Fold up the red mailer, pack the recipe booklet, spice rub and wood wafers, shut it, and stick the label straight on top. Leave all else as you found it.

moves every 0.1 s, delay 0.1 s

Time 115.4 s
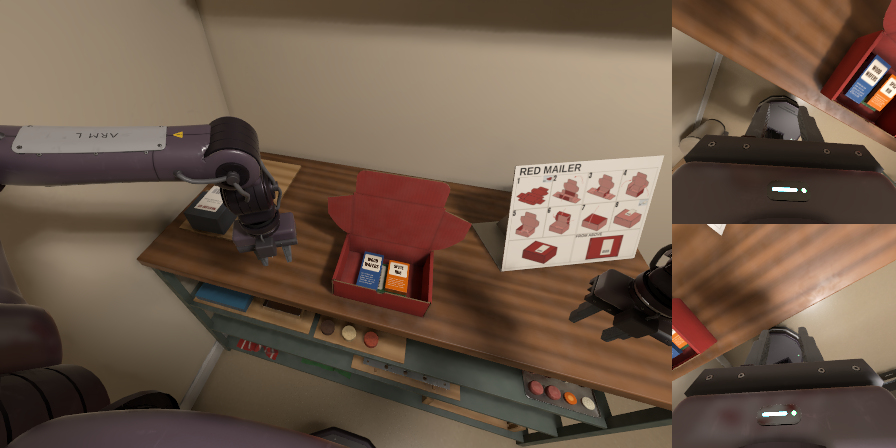C547 R617621299502599510577505436041e632540222 L468620333502599510598496518041e399534300 E516547

hold
hold
R495495512501485503500 L506494510500515497500
R486491528502470505500 L510491523499530495500
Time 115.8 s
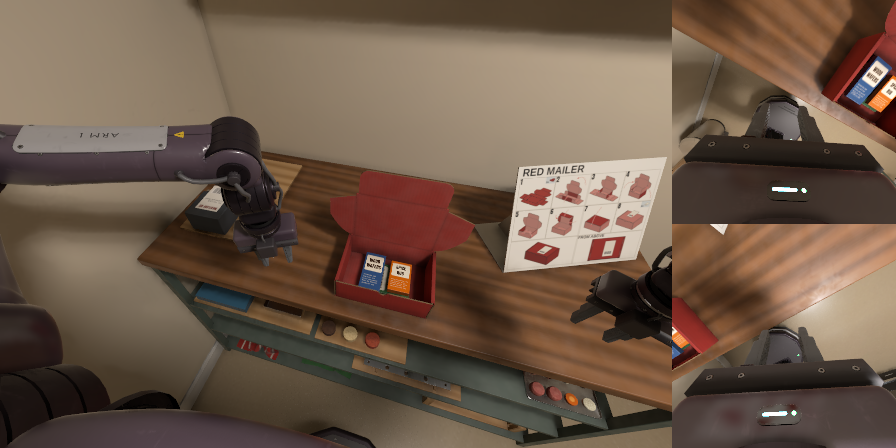C547 R618620299503599510577504436041e633540221 L469620333503599510598496518041e401534300 E516547

R482489536503463506500 L511490531499537493500
R481488538504461507500 L512489533500539492500
R481487536506461506500e491487531 L512488531502538491500e511493507
R482487534508462506500e490488530 L512487528504538491500
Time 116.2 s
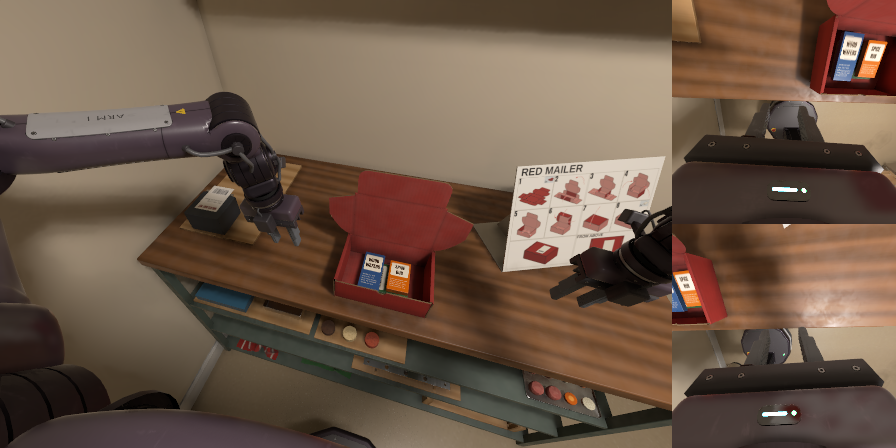C547 R611616313487599511598514484041e631536233 L474616345516599504593486467041e402533301 E516547

R484488533510464506500e489491529 L512487527506537490500
R484490533511464506500 L512490528506536490500
R483491534513464506500 L512492529507536489500
R483493535514465506500 L512494530509536488500
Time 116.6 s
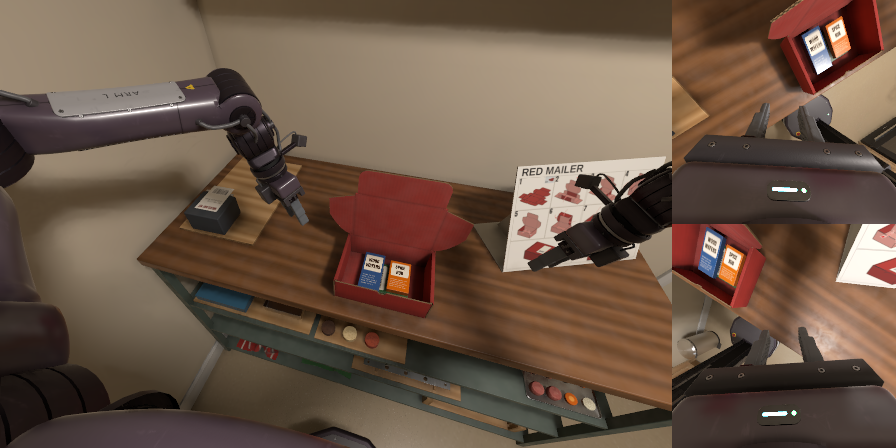C547 R603611329471595513589521541041e626532246 L479611359531595497558479421041e408531305 E516547

R483493536516464505500 L513493531511536487500
R482492536518464505500 L513492531513536486500
R483492534518466505500 L512492528513534486500
R485494528517471505500 L510493524512529488500
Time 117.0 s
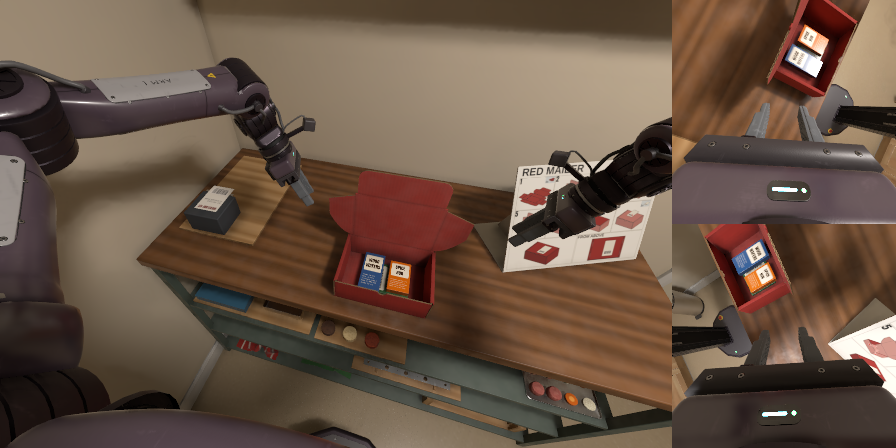C547 R595608345455588514551513585041e618531258 L485608373546588490503487401041e418530310 E516547

R491495516511483503500 L506495513508517493500
L502498502
L499498497501500499500
L499498497
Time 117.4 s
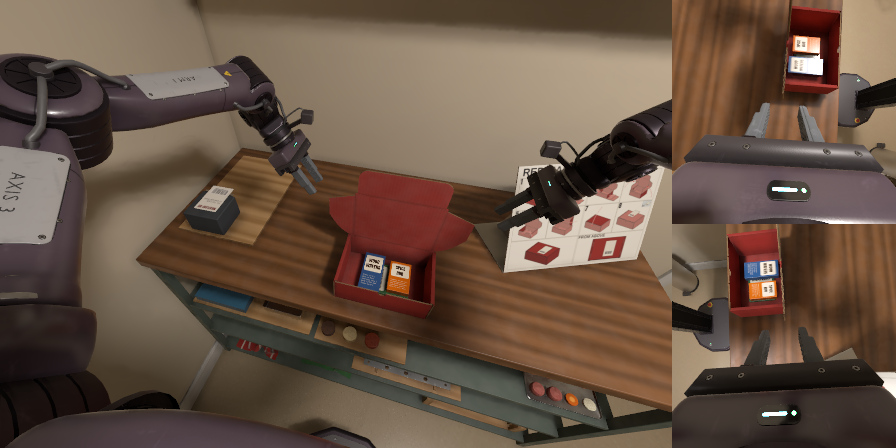C547 R591607353447584513524500597041e612531265 L487607379552584486475500403041e426530312 E516547

hold
hold
R500502500 L500501500
L500501499
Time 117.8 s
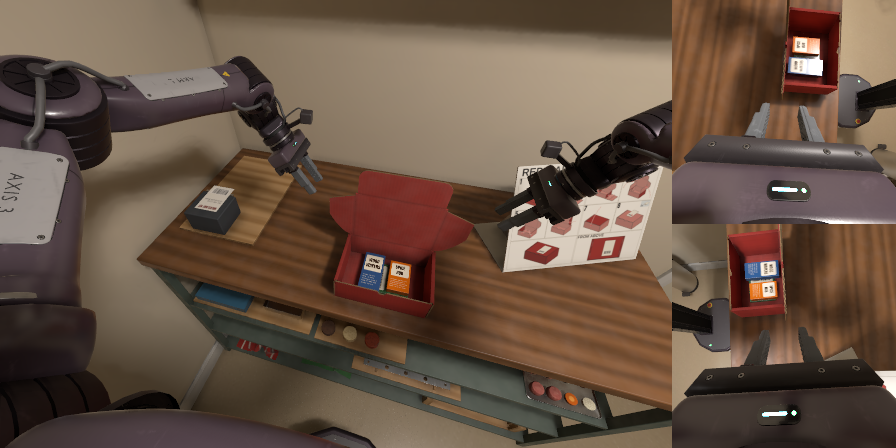C547 R591607353447584514525500597041e612531266 L487606380553584487475501403041e426530313 E516547

R499500498 L500500498
hold
hold
hold
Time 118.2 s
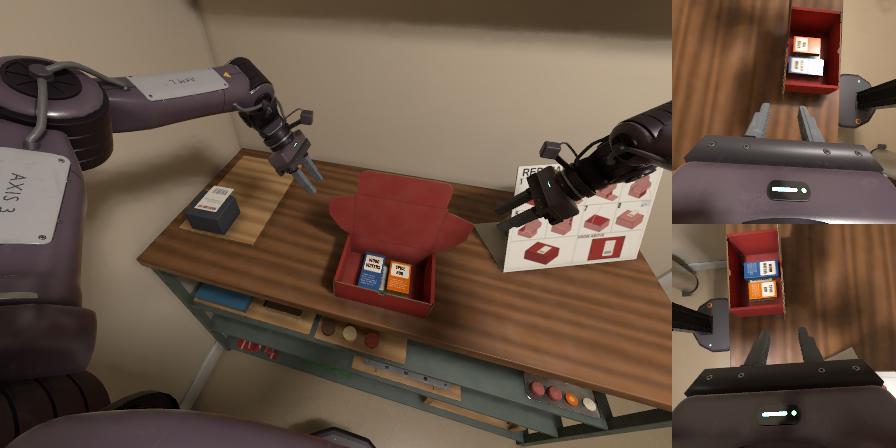C547 R591607353447584514525500597041e612531265 L487607380553584487475501403041e426530313 E516547

R492511502 L507511498
R485523505 L515523496
R483527505 L517528495
R483525505500500500492 L516525495500500500492
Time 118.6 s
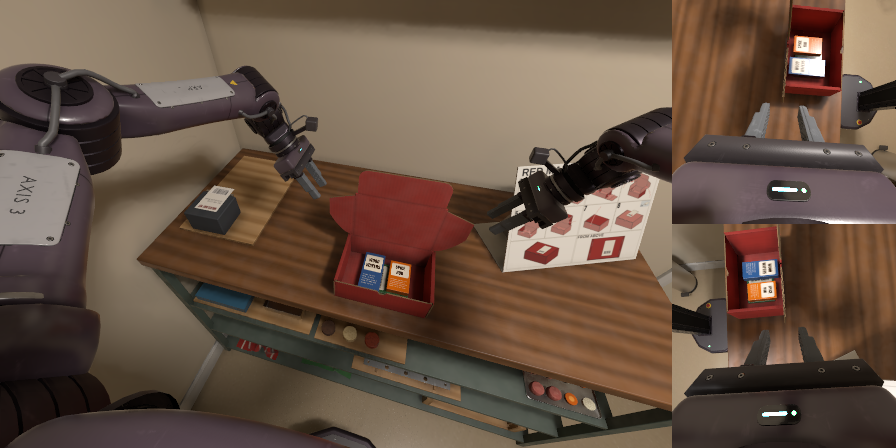C547 R588612355447584514525500597041e611534268 L491612380553584487475500403041e427533315 E516547

R485522503 L514522494
R487518501501500500485 L512518495500500500486
R489515500 L509515495
R492512500 L507512496
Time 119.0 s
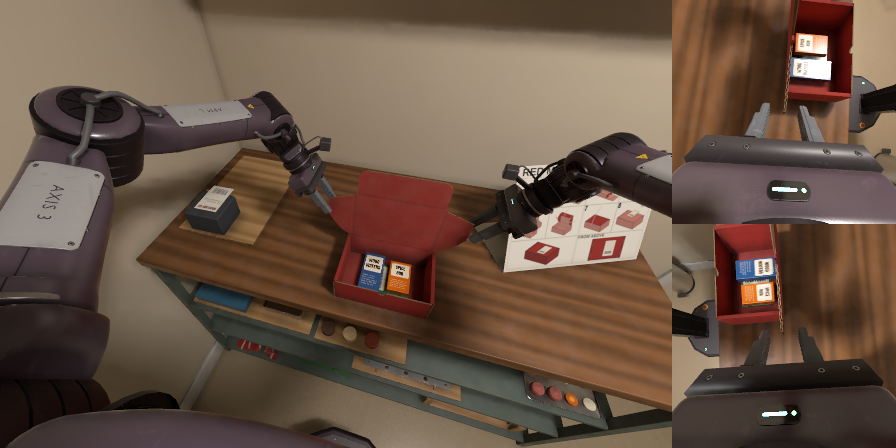C547 R582623356447584514525500597039e610540270 L497622378553584486475500403041e430539316 E516547

R495506500 L504506497
hold
hold
R500499498500500500474 L499499498500500500474
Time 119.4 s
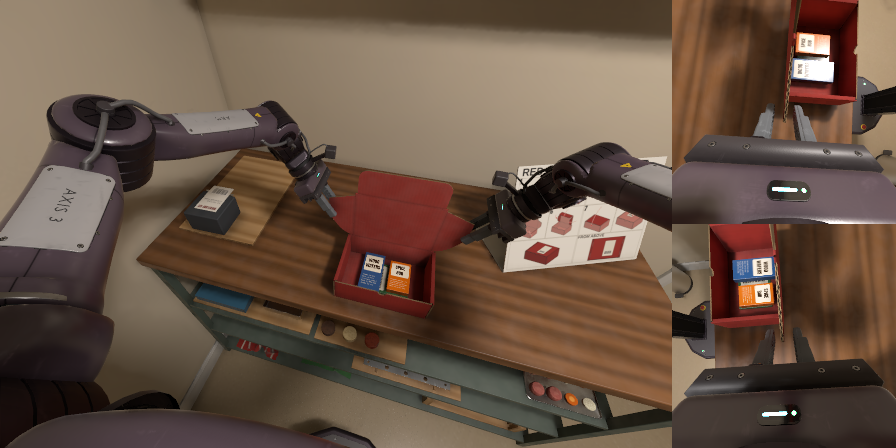C547 R579626357447584514525500597026e609542271 L499626377553584486475500403027e431541317 E516547

R500499498
hold
hold
hold
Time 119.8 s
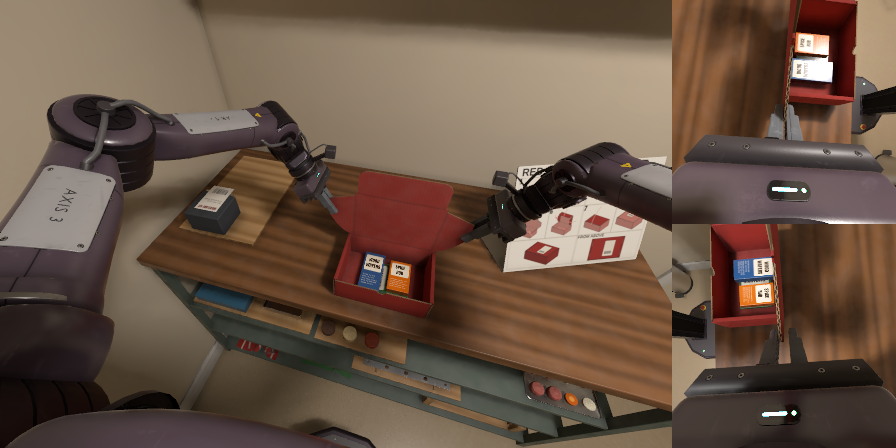C547 R579626357447584514525500597006e609542271 L499626378553584486475500403003e432541317 E516547

hold
hold
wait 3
R499498498 L499498498
hold
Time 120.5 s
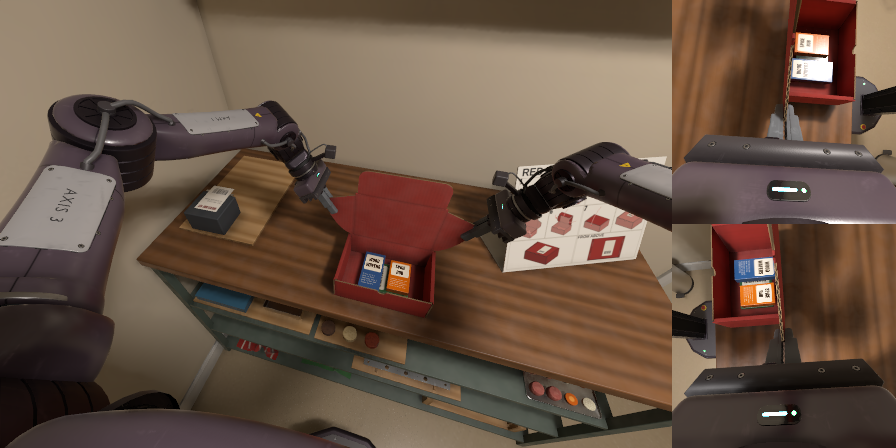C547 R579626357447584513525500597002e609542271 L499626378553584486475500403002e432541317 E516547

hold
hold
R498499494500509500500 L499499494500491500500
R496499490500518500500 L498499489500482500500
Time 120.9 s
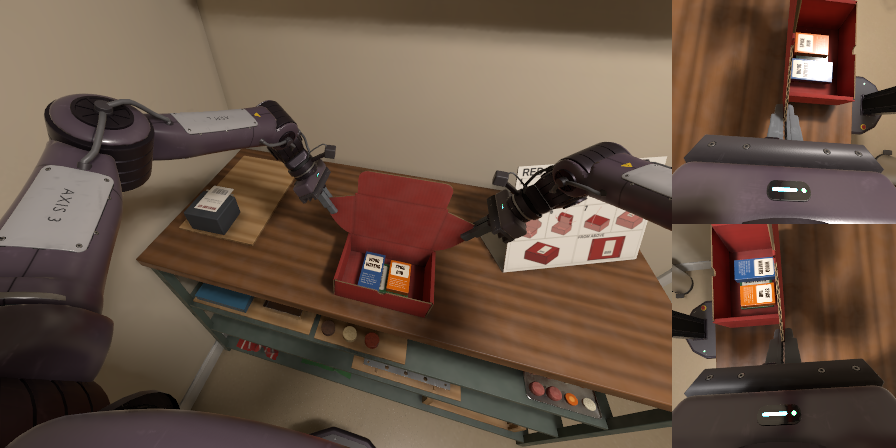C547 R579626357447584515527500596002e609542271 L499626377553584487477500403002e431540316 E516547

R494499486500523500500 L498499485500476500500
R493499486500527500500 L499499484500473499500
R490499487500531500500 L502499483500470499500e471506487
R488499488500534501500 L504499483500466499500
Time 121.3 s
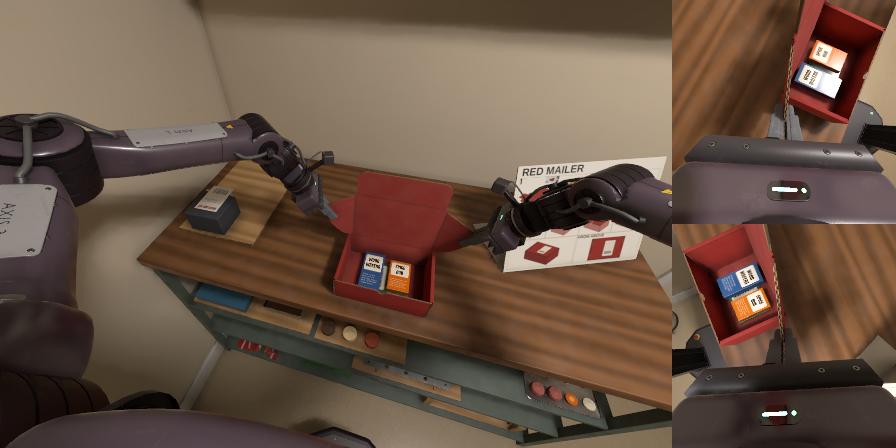C547 R577626352457584533561499579002e621545258 L499626372553584509515501401002e415543311 E516547

R486499489500535501500e507504488 L507498483499465499500e492504495
R485499491500535501500 L509499484499465499500e501504501
R484499494500535501500 L511499486500465499500
R483500496500535501500 L513500487500465499500
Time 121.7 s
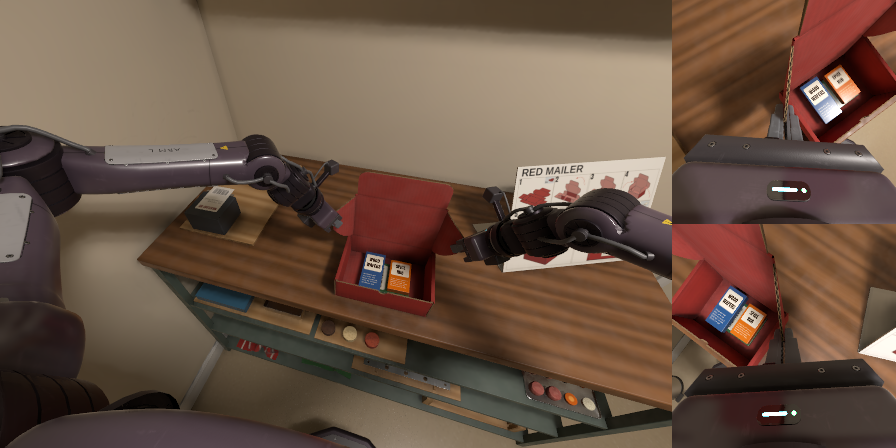C547 R571626348480584551593500536002e625547251 L502626365541584536565501424002e409545308 E516547

R483501498500534500500 L514501489500467499500
R484500499501532500500 L515501491500469499500
R485500499502529500500 L514500492501471499500
R486500500503525500500 L512501493503475499500e545502514
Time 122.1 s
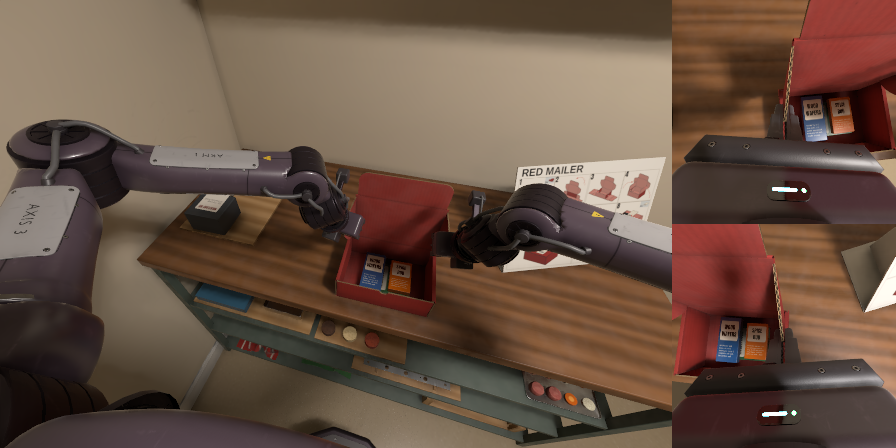C547 R564626346508583555599500486002e618548262 L508626361519583552594500465002e421546314 E516547

R490502498505516499500e479502522 L507502492505484498500e530501508
R494504495507507498500 L502504491507493497500
R496505492510503497500 L500506490510498497500
R496507491513501497500 L499508490513500497500
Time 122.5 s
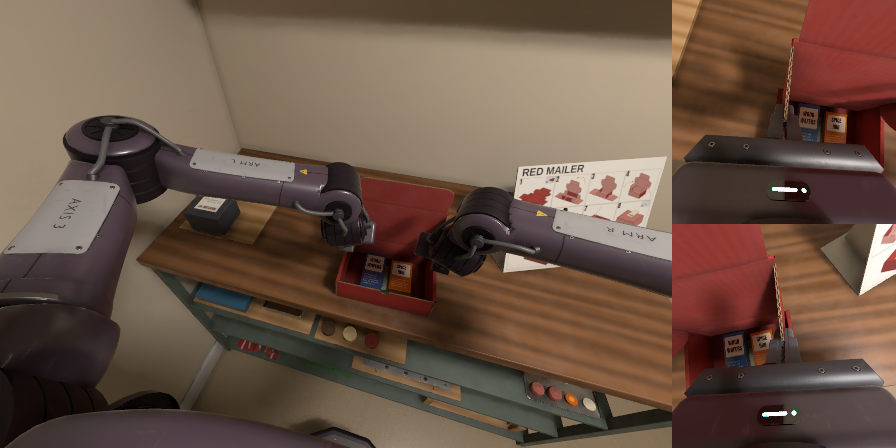C547 R561627345521578560594501466002e610549271 L510627358510578562599499485002e432547318 E516547

R497508491514499496500 L498509491514501496500
R497509491514498495500 L498510491514502496500
R498509492513497495500 L497510492514502497500
R498508492512497496500 L497509492512503498500
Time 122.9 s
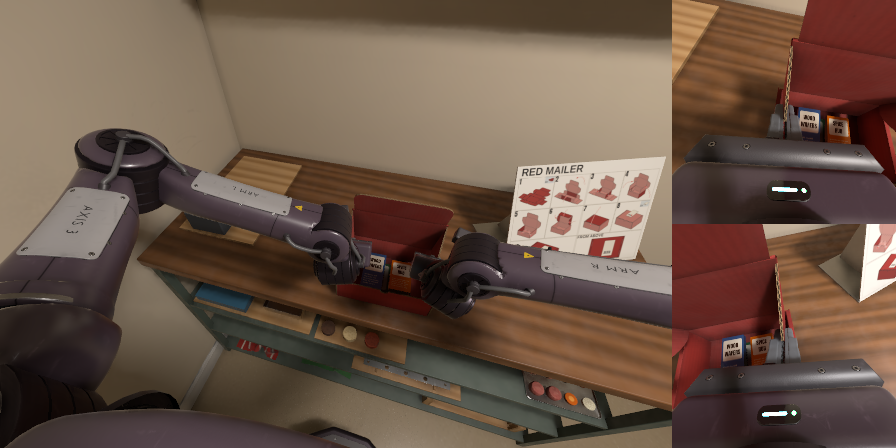C547 R560632342524561575594503467002e611553270 L509631355515561578599497483002e432551318 E516547

R499507493510497496500 L497508493510504498500
R500505495508497496500 L497507495508504499500
R500502497 L498504497505502500500
R500500499501499499500
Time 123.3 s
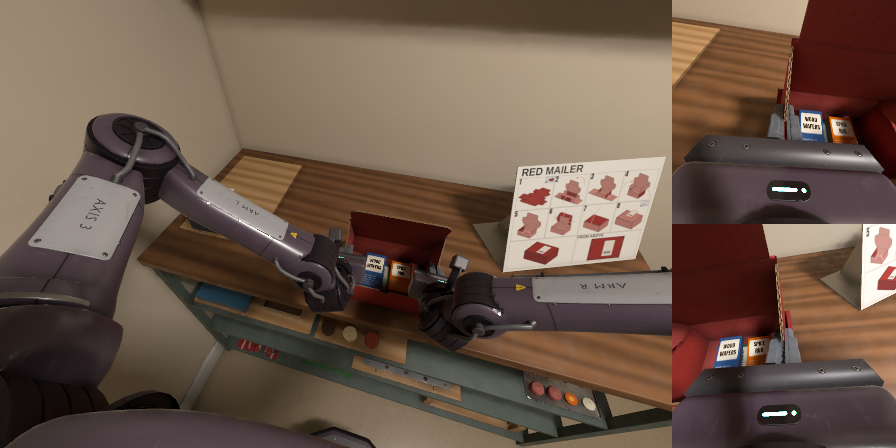C547 R560635340524548584596502472002e608548273 L508634353520548585598498478002e435547319 E516547

hold
hold
R499499499500500500513
hold
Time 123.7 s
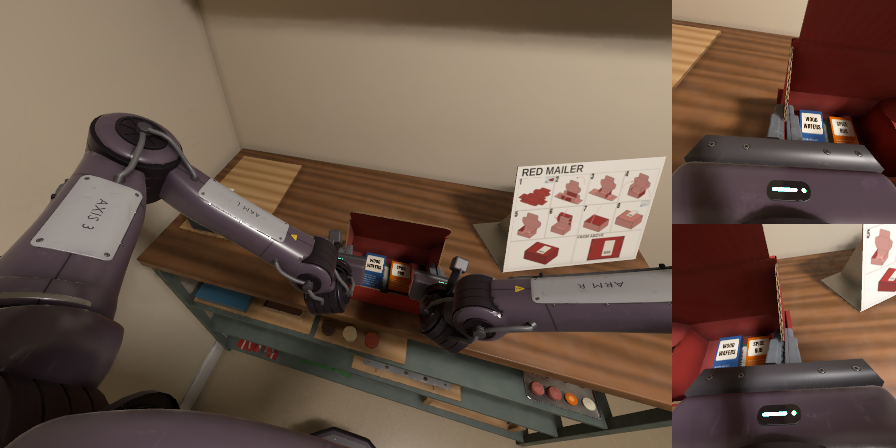C547 R560635340523548585596502472002e607546274 L508634353519548586598499479002e436547319 E516547

hold
hold
R500499499500500500510
hold
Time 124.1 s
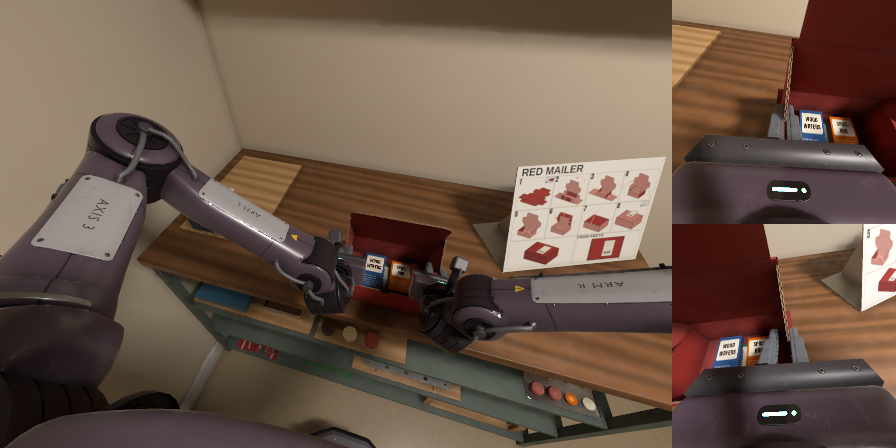C547 R560635340523548585596502472022e607546274 L508634353519548586598499479002e436547319 E516547

R499499497
R497498489498500500500
R495496481497500501500
R497495475494500502500
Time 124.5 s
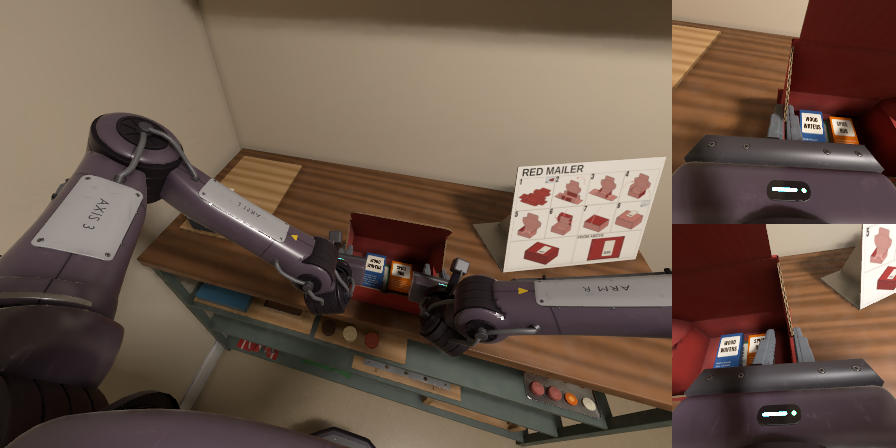C547 R559634337523550584596502472026e609547273 L508634353519548586598499479002e436547319 E516547

R502494473491500502500
R514493476487500502500
R524491482485501503500
R528489489487502507500
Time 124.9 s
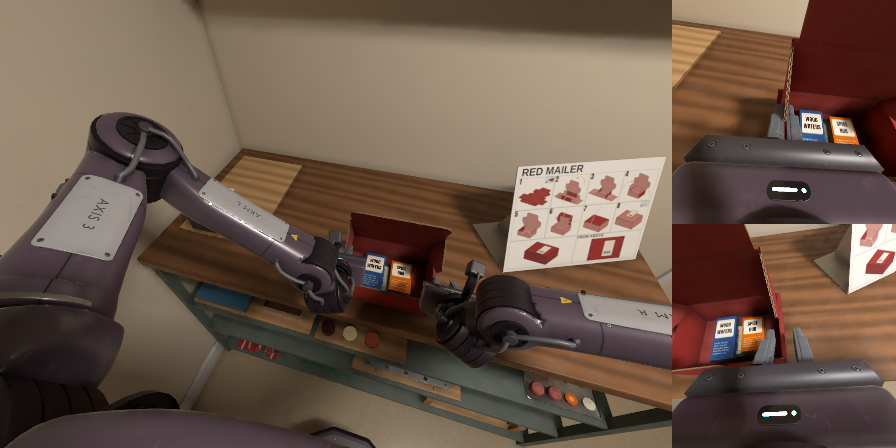C547 R563632327521563574596500472026e619556261 L508634353519548586598499479002e436547319 E516547

R527486495489505512509e517482468
R522481502493513519500e512485476
R516478510497522525520e506491485
R512475515499529528500e502494495
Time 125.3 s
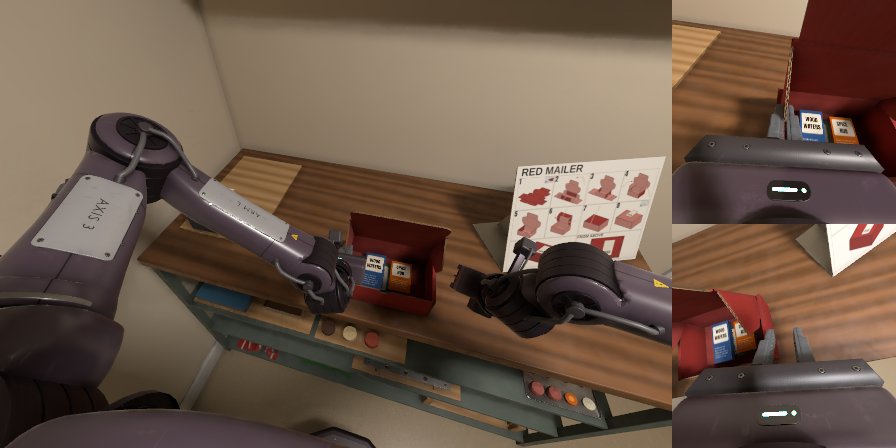C547 R574625326514577562589518458034e627551248 L508634354519548586598499479002e436547319 E516547

R509472519500533529514e499492504
R505470521499534527500
R501468522496534525509
R496466524490537522500e478472538
